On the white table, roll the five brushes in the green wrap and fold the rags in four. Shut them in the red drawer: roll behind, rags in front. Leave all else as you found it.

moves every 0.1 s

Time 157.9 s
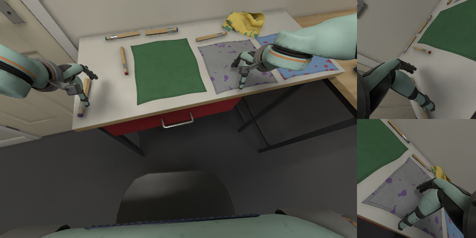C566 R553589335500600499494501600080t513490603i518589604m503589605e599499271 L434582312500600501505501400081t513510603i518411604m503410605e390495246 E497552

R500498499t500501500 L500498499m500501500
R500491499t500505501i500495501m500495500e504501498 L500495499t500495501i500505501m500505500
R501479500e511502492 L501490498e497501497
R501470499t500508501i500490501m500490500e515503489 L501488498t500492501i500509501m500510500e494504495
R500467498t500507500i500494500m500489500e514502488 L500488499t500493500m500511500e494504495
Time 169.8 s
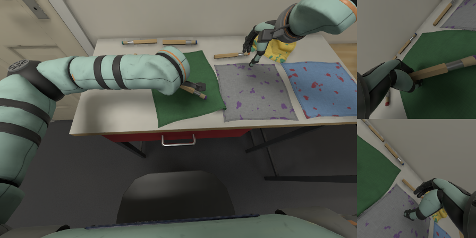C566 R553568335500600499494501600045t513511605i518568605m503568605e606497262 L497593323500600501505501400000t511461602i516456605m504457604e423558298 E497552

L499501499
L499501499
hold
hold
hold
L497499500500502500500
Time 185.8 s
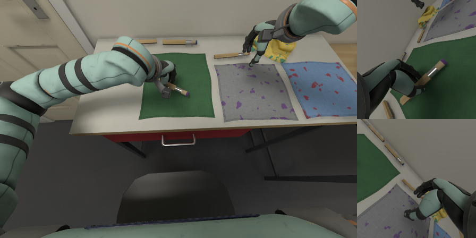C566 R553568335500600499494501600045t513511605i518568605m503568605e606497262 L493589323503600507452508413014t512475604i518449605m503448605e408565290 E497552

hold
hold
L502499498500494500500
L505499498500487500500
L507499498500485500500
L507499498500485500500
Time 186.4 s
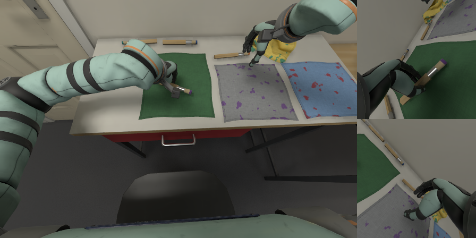C566 R553568335500600499494501600045t513511605i518568605m503568605e606497262 L495589323502600507466508406014t512475604i518449605m503448605e412564293 E497552

L506499498500485500500
L506499498501486500500
L506499497501486500500
L506499498500485500500
L507499498500485500500
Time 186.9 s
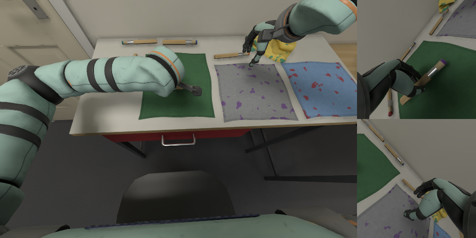C566 R553568335500600499494501600045t513511605i518568605m503568605e606497262 L498590323500600508493508401014t512475604i518449605m503448605e422560297 E497552

L506500498500486500500
L503501499500492500500
L501503499
L499503499
L498503499
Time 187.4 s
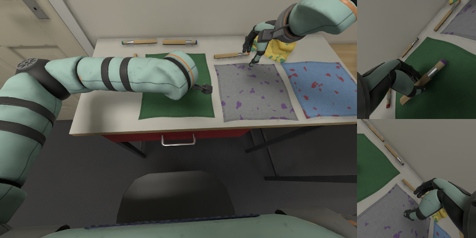C566 R553568335500600499494501600045t513511605i518568605m503568605e606497262 L500591323499600508506508400014t512475604i518449605m503448605e426558299 E497552

L498504498
L498504498500499500500t501494498i499503499m500502499
Lt500498500i500501500m500501500
Lt500501500i500499500m500499500
Lt500501500i500498500m500498500
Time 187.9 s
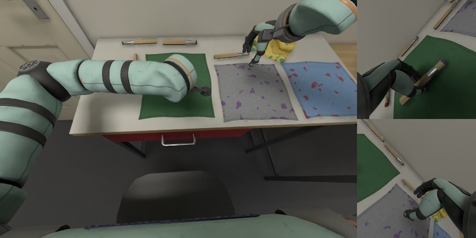C566 R553568335500600499494501600045t513511605i518568605m503568605e606498263 L500593323499600508507508401016t512476604i518448605m503448605e426559298 E497552

Lt500502500i500498500m500498500
Lt500502500i500497500m500497500
Lt500502500
Li500498500m500498500
Li500498500m500497500
Li500498500m500498500
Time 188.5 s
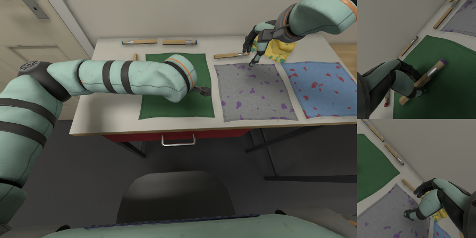C566 R553568335500600499494501600045t513511605i518568605m503568605e606497262 L500593323499600508507508401023t512479604i518444605m503443605e426559298 E497552

Lt501502500i500496500m500497500
Lt501503500i500496500m500497500
hold
hold
hold
hold
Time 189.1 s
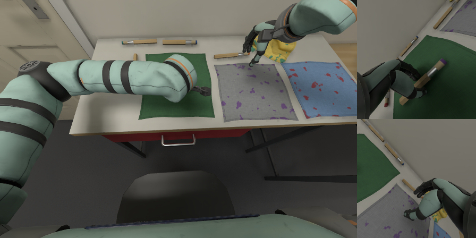C566 R553568335500600499494501600045t513511605i518568605m503568605e606497262 L500593323499600508507508401030t513482604i518440605m503440605e426559298 E497552

L500491498
L500484498
L499481499
L498481500500501500500e498494501
L493487503500507500500
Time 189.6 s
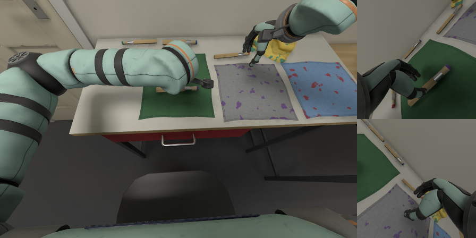C566 R553568335500600499494501600045t513511605i518568605m503568605e606497262 L499586323499600508504508400030t513482604i518440605m503440605e426554299 E497552

L487494506500513500500
L483497508500516500500
L483496508500517500500
L484496508500517500500
L484497508500516500500
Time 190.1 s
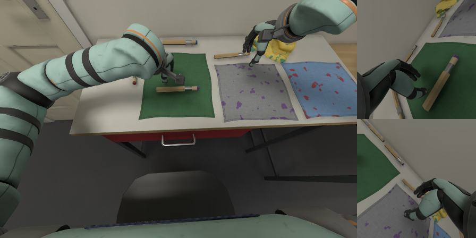C566 R553568335500600499494501600045t513511605i518568605m503568605e606498262 L491584328501600507474507404030t513482604i518440605m503440605e414562294 E497552

L484498508500516499500
L485497508501516499500
L484497508501516500500
L484497508500516500500
L485496508500517500500
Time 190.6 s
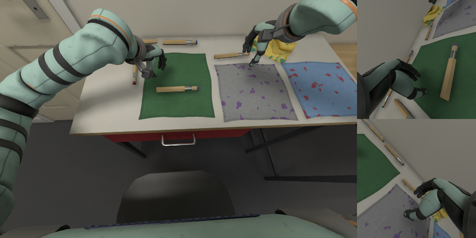C566 R553568335500600499494501600045t513511605i518568605m503568605e606498262 L483583333504600507446508416030t513482604i518440605m503440605e403565287 E497552

L485496508500517500500
L484498509500516500500
L484500508500516500500e494507493
L484501509500517500500
L484501509500517500500
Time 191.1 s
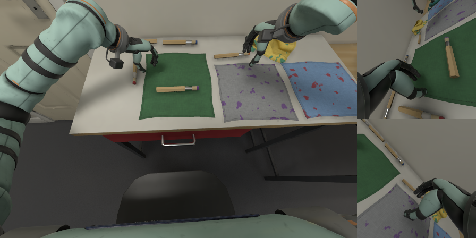C566 R553568335500600499494501600045t513511605i518568605m503568605e606498262 L474584338506600505422508438030t513482604i518440605m503440605e398567283 E497552

L484500509501517500500
L484500509501517500500
L483501509500517500500
L482500509500517500500
L483501509500517501500
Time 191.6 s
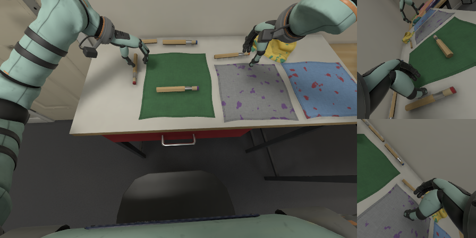C566 R553568335500600499494501600045t513511605i518568605m503568605e606497262 L464584343508600503406508466030t513482604i518440605m503440605e397567282 E497552

L484501509500517501500
L484501509501517500500
L485501508501515500500
L490500504500509501500
L496499501500503501500
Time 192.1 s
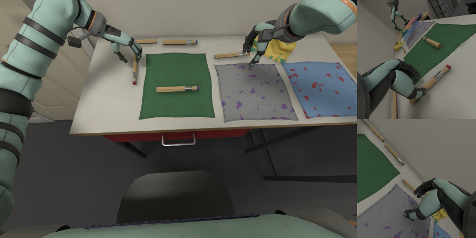C566 R553568335500600499494501600045t513511605i518568605m503568605e606497262 L457586347508600501401508490030t513482604i518440605m503440605e400565285 E497552

hold
hold
hold
R500498499500501502500
R501495498499505505500
R503492498498509511500e504500495
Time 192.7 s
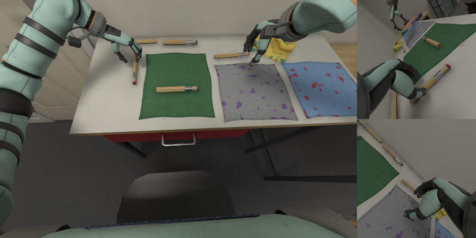C566 R553567334494600498499502600045t513511605i518568605m503568605e607498262 L457586347508600501401508490030t513482604i518440605m503440605e400565286 E497552

R503489497498514518500e507500490
R503485497497519524500e510502487
R503481498495523530500e513505485
R503476500494527537500e516507483
R502471501492530544500e518511482
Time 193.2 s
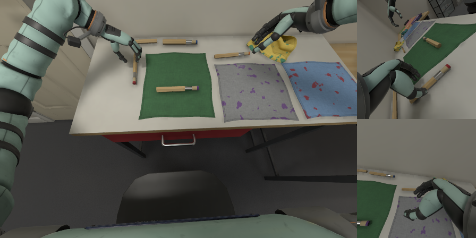C566 R553557334440580504535521591045t513511605i518568605m503568605e615500253 L457586347508600501401508490030t513482604i518440605m503440605e400565286 E497552

R502466502489532551500e520516482
R503462505485533559500e521522484
R505458508481533566500e520526487
R507457511476532571500e519532492
R509460513471528576500e518538499
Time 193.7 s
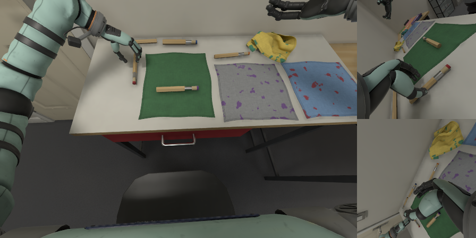C566 R554533340412485545509587548045t513511605i518568605m503568605e626514245 L457586347508600501401508490030t513482604i518440605m503440605e400565286 E497552

R510466515465522581500e515543507
R507475518458516584500
R497487521452509584500
R481499522446503582500
R462510520441496578500
